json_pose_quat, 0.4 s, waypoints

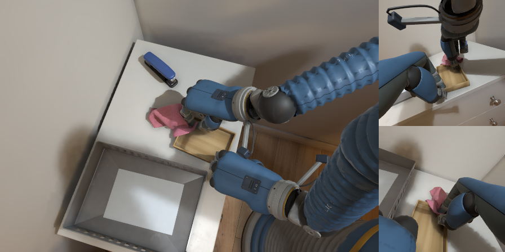R 693 266 31, 3 15 -99, 90 44 9, 0, tips 26 63 197, 31 88 198, 11 72 102, -18 69 91. L 539 252 31, 32 -4 -95, -71 -67 -22, 0, tips 26 -62 198, 30 -88 201, 11 -72 101, -19 -69 90. Camera 469 417 817, 27 -15 -95, -49 -87 0
{"right": {"position": [0.693, 0.266, 0.031], "rotation": [0.026, -0.527, -0.847, -0.071], "gripper": 0.000, "thumb": [0.026, 0.063, 0.197], "index": [0.031, 0.088, 0.198], "middle": [0.011, 0.072, 0.102], "ring": [-0.018, 0.069, 0.091]}, "left": {"position": [0.539, 0.252, 0.031], "rotation": [0.050, -0.899, 0.406, -0.157], "gripper": 0.000, "thumb": [0.026, -0.062, 0.198], "index": [0.030, -0.088, 0.201], "middle": [0.011, -0.072, 0.101], "ring": [-0.019, -0.069, 0.090]}}

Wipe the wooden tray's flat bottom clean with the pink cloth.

{"right": {"position": [0.695, 0.265, 0.029], "rotation": [0.024, -0.527, -0.846, -0.073], "thumb": [0.028, 0.072, 0.194], "index": [0.032, 0.081, 0.196], "ring": [-0.018, 0.069, 0.090]}, "left": {"position": [0.538, 0.252, 0.031], "rotation": [0.050, -0.899, 0.407, -0.156], "thumb": [0.027, -0.070, 0.196], "index": [0.031, -0.079, 0.198]}}
